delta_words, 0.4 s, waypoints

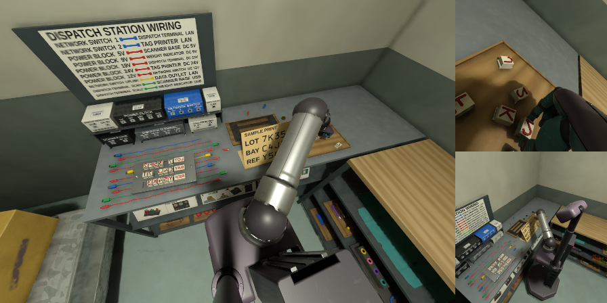R 573 742 625, 0 100 0, 95 0 32, 14, tips 15 25 125, 15 65 126, 7 43 74, -10 40 66, -22 39 60. Base. Camera 772, 0 83 56, 100 0 0

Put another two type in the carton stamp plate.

R left 3 up 53 near 2 ccw 1 close 14t501519495i503481493m500500495r500500495l501500497
